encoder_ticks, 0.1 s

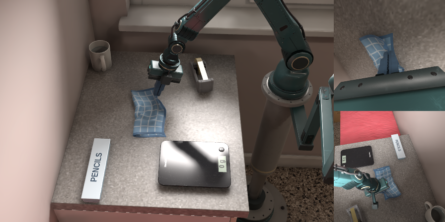R joints -4 30 119 -2 14 86, 459 41 905, 29 5 -95, -94 -15 -30, 2. Camera 371 1035 1909, 4 -67 -74, -100 -5 0
2002,2385,3398,2028,2211,3022,2

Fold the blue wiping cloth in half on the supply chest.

2005,2392,3476,2021,2040,3009,0
